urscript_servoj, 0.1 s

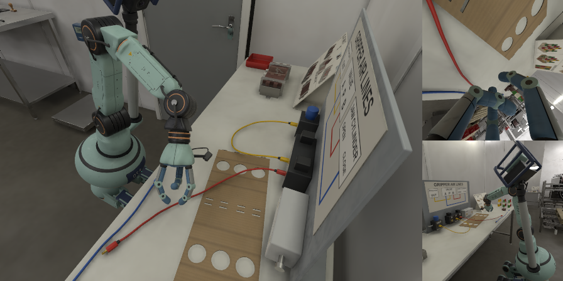R joints 17 -3 104 -41 48 79, 458 -264 96, 20 -62 -76, 24 -72 66, 31, tips 0 28 102, 18 10 147, -18 10 147. Torso joints 36. Base. Camera 678 -542 618, -29 68 -67, 92 40 1
servoj([0.2981, -0.0473, 1.8157, -0.7097, 0.8359, 1.3844])
rq_move(200)
set_thumb([0.000, 0.028, 0.102])
set_index([0.018, 0.010, 0.147])
set_middle([-0.018, 0.010, 0.147])
set_torso([0.036])
set_base([0.000, 0.000, 0.0000])

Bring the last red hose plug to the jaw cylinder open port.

servoj([0.3856, 0.0025, 1.7670, -0.7116, 0.9562, 1.5156])
set_index([0.019, 0.010, 0.147])
set_base([0.000, 0.000, 0.0001])
